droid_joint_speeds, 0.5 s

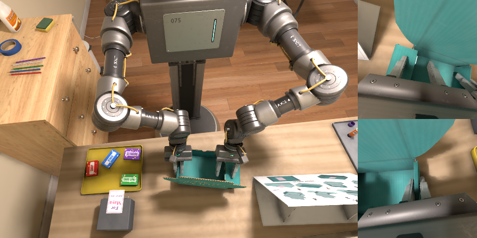R joints 84 9 -118 102 -68 -43 7, 543 -102 879, 53 -5 -84, -5 -100 3, 14. L joints 88 19 -116 104 -47 -39 -20, 582 86 923, 55 -19 -82, -15 -98 13, 55. Torso joints 806. Base. Camera 793 -96 1775, -49 2 -87, 9 100 -3

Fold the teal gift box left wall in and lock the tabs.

[-0.01, 0.03, 0.00, 0.02, 0.07, -0.03, -0.08, 0.93, -0.10, -0.02, -0.01, -0.12, 0.11, 0.05, -0.15, 0.63, -0.001, 0.000, 0.000, 0.000]
